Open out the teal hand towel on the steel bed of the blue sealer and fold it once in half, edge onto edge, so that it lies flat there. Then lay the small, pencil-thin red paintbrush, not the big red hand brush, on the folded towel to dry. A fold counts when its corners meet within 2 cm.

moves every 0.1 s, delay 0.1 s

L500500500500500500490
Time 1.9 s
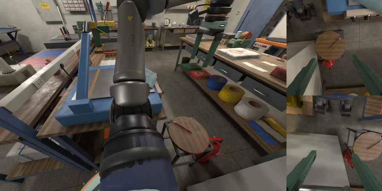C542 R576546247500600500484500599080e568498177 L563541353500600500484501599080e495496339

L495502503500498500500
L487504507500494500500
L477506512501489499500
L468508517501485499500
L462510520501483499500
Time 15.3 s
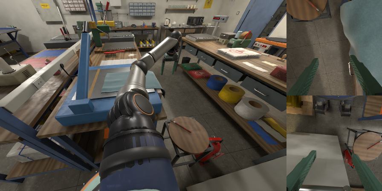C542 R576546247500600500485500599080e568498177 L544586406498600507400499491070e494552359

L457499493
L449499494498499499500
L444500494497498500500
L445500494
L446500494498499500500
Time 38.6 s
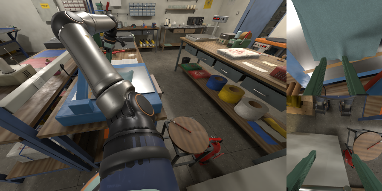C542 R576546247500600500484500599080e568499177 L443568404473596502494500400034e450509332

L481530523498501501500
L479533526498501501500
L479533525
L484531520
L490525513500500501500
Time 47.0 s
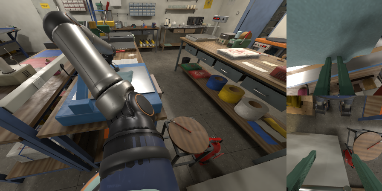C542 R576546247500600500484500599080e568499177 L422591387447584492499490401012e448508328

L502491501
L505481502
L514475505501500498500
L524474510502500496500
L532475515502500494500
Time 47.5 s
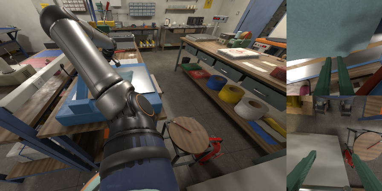C542 R576546247500600500484500599080e568499177 L426583389449586493498491400012e449506327

L537476518503500493500
L540478518503501493500
L539478518503501493500
L535480517503501493500
L531483514503501494500
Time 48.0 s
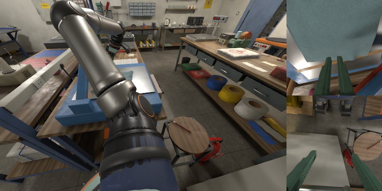C542 R576546247501600500484500599080e568499177 L447570398460592498496497400012e454504330

L523487511502500496500
L516491508502500497500
L508496504
hold
hold
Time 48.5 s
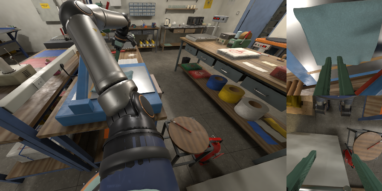C542 R576546247500600500484500599080e568499177 L456564402466594502496500400012e457504333

hold
L511503500500501497540
L524507500500503494540
L538511501500505492539
L546514501500506490500
L552516501500507488500e503506508
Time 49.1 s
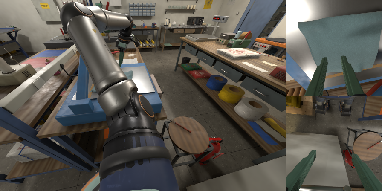C542 R576546247500600500484500599080e568499177 L466567402473596503492501400034e457505334

L555516501500507488500
L555516500500507488500
L555516500500507487500
L556516500501507487500
L556515500501507487500
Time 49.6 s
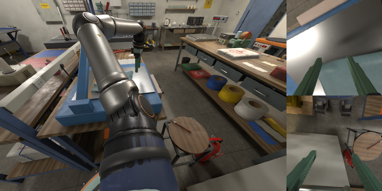C542 R576546247500600500484500599080e568499177 L495576403495600505479504402055e460510340

L556515500500508487500
L555515501500508487500
L555515501500507487500
L556515500501507487500
L555515500501507488500
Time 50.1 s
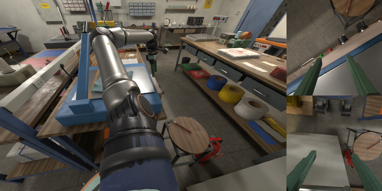C542 R576546247500600500484500599080e568499177 L526584403519598504467511406055e465520348

L554514500500507488500
L554514500500507487500
L554514499501507487500
L554515495501508486500
L551516491501509485500
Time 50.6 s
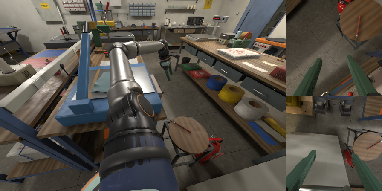C542 R576546247501600500484500599080e568499177 L556592402542591501458520411055e476534356

L547517486501508488500
L542518481501507494500
L538522475501505503500
L533524470501502511500
L528525464502501515500
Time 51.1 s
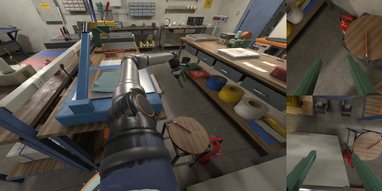C542 R576546247501600500485500599080e568499177 L581602393553584495449527418055e488548359

L523524461503501516500
L517524458503502516500
L514524456502502516500
L513525454502502516500
L512524455502501516500
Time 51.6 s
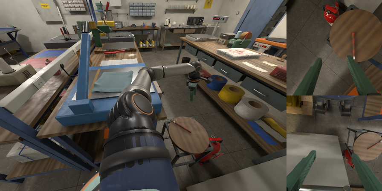C542 R576546247501600500484500599080e568499177 L592616371526597497440513421055e508562357

L511525459502501516500
L509527466502502514500
L506534477501502508500
L503538488500500503500
L501533496
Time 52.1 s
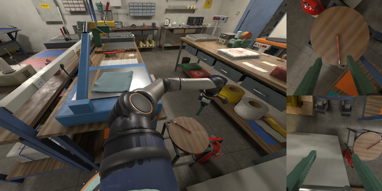C542 R576546247500600500485500599080e568499177 L598631352501600500436501423055e526571348

L500523499
L500512500
hold
L500500500
hold
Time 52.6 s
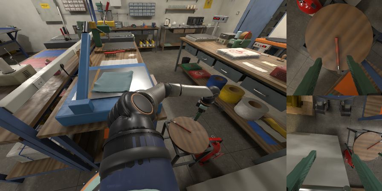C542 R576546247500600500484500599080e568499177 L598642350500600500437500423055e527575345

Le500496502
Le501490504
Le502486505
Le502485505
L500500500e503485504
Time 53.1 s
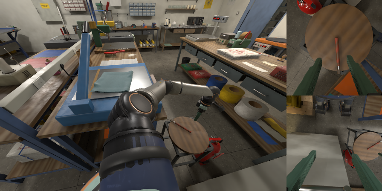C542 R576546247500600500484500599080e568499177 L598642350500600500437500423055e528571347

L500500499e504486503
Le504485503
L500500500500501500500e505485502
L500500500e505486501
Le504485501
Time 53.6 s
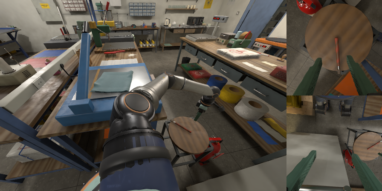C542 R576546247500600500484500599080e568499177 L598642350500600500436500423055e529563348

Le506485500
Le505486500
L500500499e505485499
Le507485498
Le507484497
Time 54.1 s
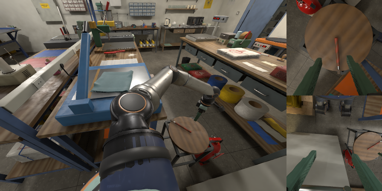C542 R576546247500600500484500599080e568499177 L598641350500600501436501423055e532555348

hold
hold
hold
L496510503500500501500
L491521505501500503500e506507496
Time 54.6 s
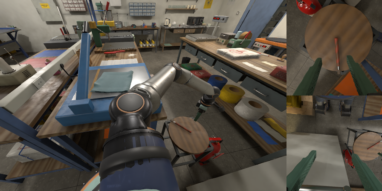C542 R576546247500600500484500599080e568499177 L598642350500600501436501423055e534551348

L487532506502500504500
L486537507503501504500
L484540508504501504500
L484540508504500504500
L484539509504500505500
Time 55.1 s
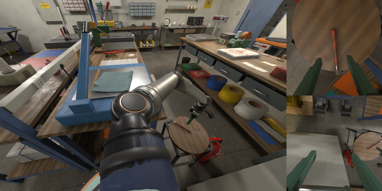C542 R576546247500600500484500599080e568499177 L591661354493600506436500423055e537559344

L485537508503501504500
L489529506502501503500
L492520505502500502500
L496510502
hold
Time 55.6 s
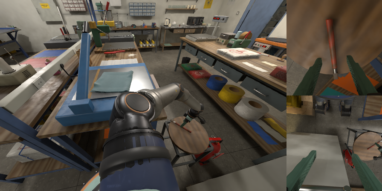C542 R576546247500600500484500599080e568499177 L584676358486599510435499424055e540571338

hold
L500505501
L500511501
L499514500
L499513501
